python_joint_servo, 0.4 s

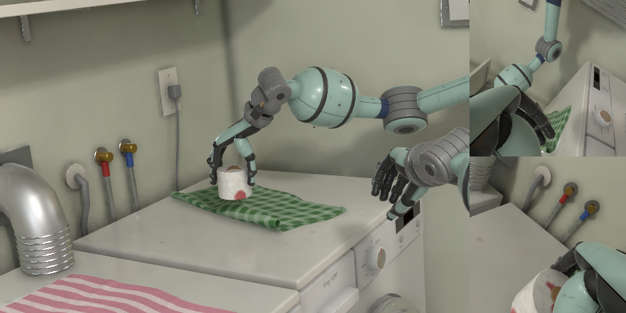R joints 55 48 -34 81 31 -87 50, 653 -477 95, 0 -1 -100, 78 -63 1, 69, tips 16 9 125, 21 96 127, 4 89 125, -12 89 121. L joints 68 34 -74 111 96 -36 -51, 465 -81 125, 29 -50 -81, 32 85 -41, 25, tips 15 -27 124, 21 -67 125, 4 -66 125, -13 -67 122. Torso joints 376. Camera 893 966 501, -16 -96 -24, -98 19 -10
right.servo_j([0.952, 0.845, -0.595, 1.414, 0.542, -1.527, 0.865])
right.gripper.move(0.069)
right.move_thumb(0.016, 0.009, 0.125)
right.move_index(0.021, 0.096, 0.127)
right.move_middle(0.004, 0.089, 0.125)
right.move_ring(-0.012, 0.089, 0.121)
left.servo_j([1.183, 0.587, -1.288, 1.941, 1.668, -0.626, -0.890])
left.gripper.move(0.025)
left.move_thumb(0.015, -0.027, 0.124)
left.move_index(0.021, -0.067, 0.125)
left.move_middle(0.004, -0.066, 0.125)
left.move_ring(-0.013, -0.067, 0.122)
torso.move(0.376)

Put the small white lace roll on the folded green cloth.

right.servo_j([0.804, 0.972, -0.525, 1.525, 0.524, -1.613, 1.091])
right.gripper.move(0.053)
right.move_thumb(0.016, 0.025, 0.124)
right.move_index(0.021, 0.093, 0.128)
right.move_middle(0.005, 0.078, 0.124)
left.servo_j([1.183, 0.587, -1.288, 1.941, 1.667, -0.626, -0.889])
left.move_middle(0.004, -0.067, 0.125)
